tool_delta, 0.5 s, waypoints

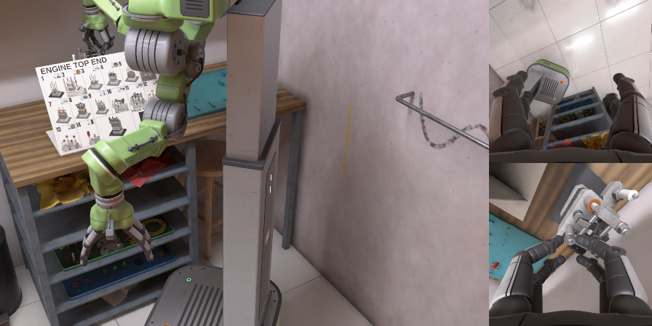R -528 756 1961, 5 99 16, -94 -1 34, 18, tips 18 -17 147, 18 16 146, -18 17 147, -18 -17 146. L -273 857 935, 0 100 0, -99 0 -15, 126, tips 18 74 147, 18 -74 147, -18 -74 147, -18 74 147. Base. Camera 1782, 1 54 84, 100 -2 0

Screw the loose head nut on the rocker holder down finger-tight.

R510514499478500372501t500500500i500501499m500500500 L501500500500500500500 B500501500
